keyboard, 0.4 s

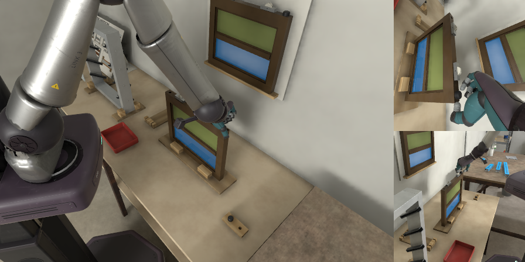R 98 566 616, 43 90 7, -7 -4 100, 19, tips 17 23 106, 17 71 108, 6 44 74, -10 40 66, -21 40 58. Camera 845, 0 68 73, 100 0 0

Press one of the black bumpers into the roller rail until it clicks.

> r15 w2 little 0 -1 2
